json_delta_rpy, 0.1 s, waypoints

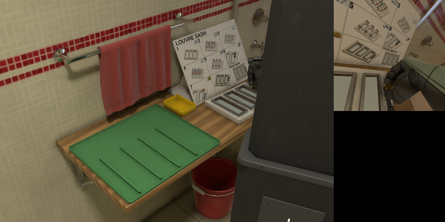R 719 218 48, 0 0 -100, 88 47 0, 14, tips 15 39 148, 32 69 149, 8 76 150, -14 52 68. Base. Camera -752 54 832, 77 32 -55, 38 -93 0

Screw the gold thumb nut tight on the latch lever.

{"arm": {"position": {"x": 2.2, "y": -2.4, "z": 0.9}, "rotation": {"roll": -0.1, "pitch": 0.0, "yaw": -0.3}, "grip": 0.02, "thumb": {"thumb_x": -0.3, "thumb_y": -0.2, "thumb_z": 0.1}, "index": {"index_x": 0.1, "index_y": 0.2, "index_z": 0.1}, "ring": {"ring_x": 0.5, "ring_y": -0.6, "ring_z": 0.1}}, "base": {"forward": 0.1, "left": 0.0, "turn_left": -0.1}}
